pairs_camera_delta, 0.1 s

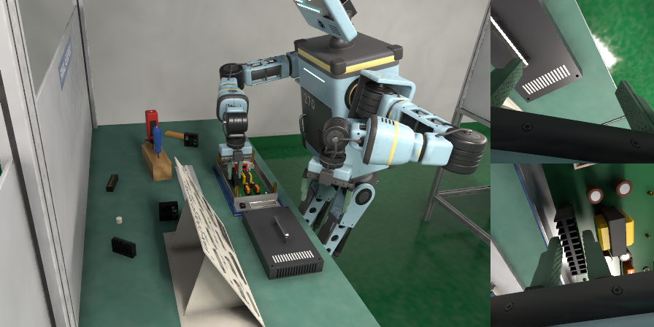R -41 42 1524, -5 89 46, 96 -9 27, 25. L 222 107 1164, -6 89 45, 90 25 -37, 110. Base. Camera 806, 6 -88 -46

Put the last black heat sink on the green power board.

R: position x=+0 y=-1 z=+0 grip=+7 | L: position x=+0 y=-1 z=+0 | base forward=+0 left=+0 turn_left=+0.0
